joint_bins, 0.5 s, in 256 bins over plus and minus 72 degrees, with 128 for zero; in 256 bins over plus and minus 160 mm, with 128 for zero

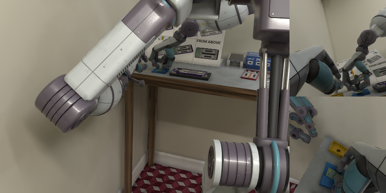R joints 112 0 -113 84 -106 29 -155, 638 340 832, 0 3 -100, 33 94 3, 2, tips 25 42 134, 27 74 136, 8 54 93. L joints -15 36 15 118 24 24 27, 519 407 887, 88 -31 -36, -41 -10 -91, 0, tips 22 -45 154, 25 -71 155, 9 -55 93. Torso joints 462. Base. Camera -817 214 1254, 92 13 -37, 15 -99 3

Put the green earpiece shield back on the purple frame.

128 128 128 128 128 128 128 4 128 128 128 128 128 128 128 128 128 128 128 128 128 128 128 128 1 128 128 128 128 128 128 128 128 128 128 128 128 128
